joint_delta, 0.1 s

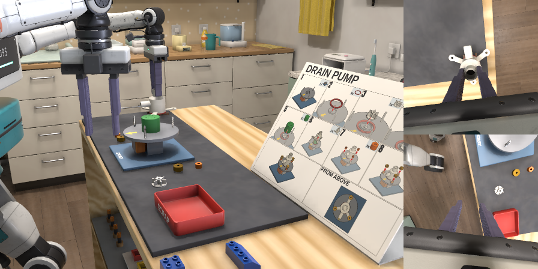R joints 119 52 -101 101 -70 98 -41, 441 -264 158, 0 0 -100, 100 0 0, 44. L joints 105 54 -97 82 -82 97 -131, 514 360 97, 0 0 -100, -35 94 0, 31. Torso joints 305. Camera 613 -1081 416, 4 95 -32, 100 -4 0

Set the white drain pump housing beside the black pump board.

L503499501498501504500493
